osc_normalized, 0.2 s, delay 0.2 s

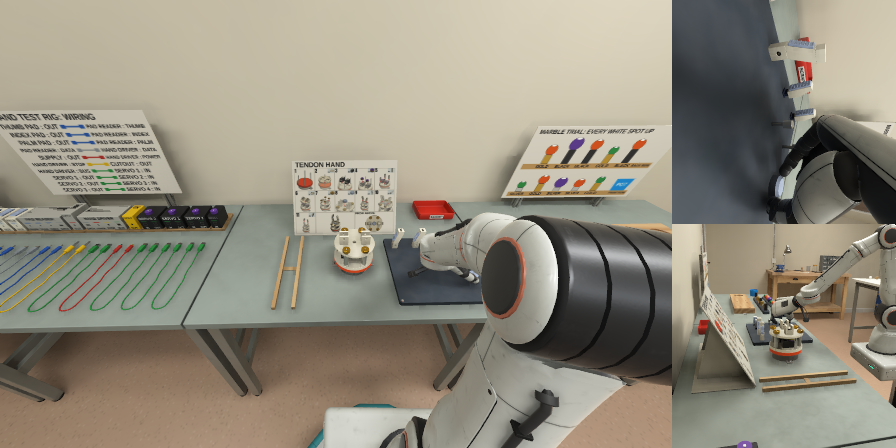R 532 -290 18, -15 -70 -69, 98 -22 0, 18, tips 20 39 176, 21 96 178, 9 62 105, -14 57 94, -30 56 84. Base. Camera 27 157 620, 78 1 -62, 1 -100 0

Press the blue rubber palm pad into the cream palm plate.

[0.003, 0.000, 0.010, 0.000, 0.000, 0.000, 0.83, 0.000, -0.016, 0.001, 0.006, -0.018, -0.004, 0.000, 0.000, 0.000, 0.000, 0.000, 0.000, 0.000, 0.000, 0.000, 0.000, 0.000, 0.000]
